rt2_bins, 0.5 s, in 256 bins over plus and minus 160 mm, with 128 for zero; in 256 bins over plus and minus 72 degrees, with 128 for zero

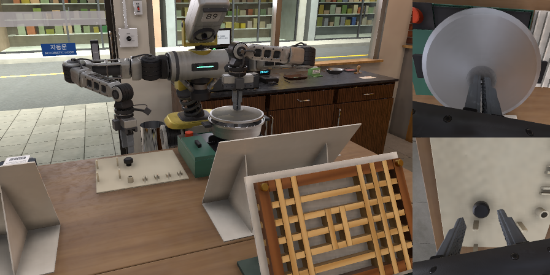R 277 -362 76, 0 0 -100, 97 26 0, 54. L 331 55 209, 0 1 -100, 18 98 1, 5. Base. Camera 1477 -443 564, -89 29 -36, 31 95 -1

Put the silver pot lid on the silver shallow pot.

0 128 128 128 128 128 128 130 127 128 123 128 128 128 255 128 128 128
